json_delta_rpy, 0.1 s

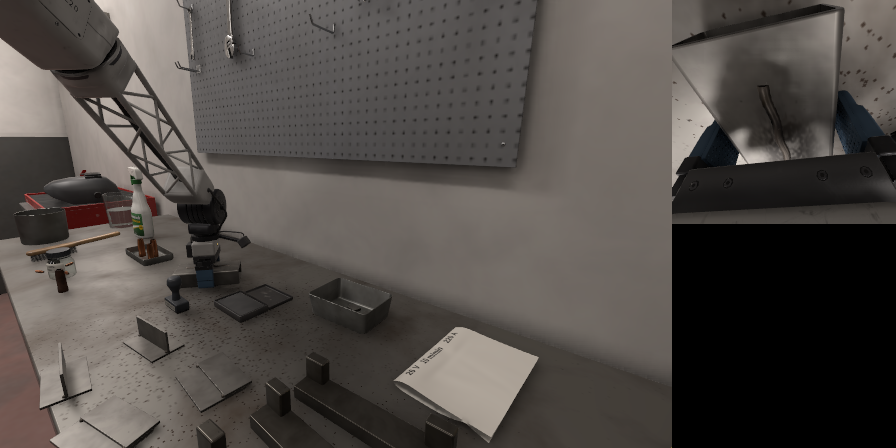R 658 497 916, 0 0 -100, -60 -80 0, 94. Camera 266 -312 1266, 72 65 -24, 67 -74 0

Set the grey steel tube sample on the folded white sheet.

{"arm": {"grip": 0.57}}
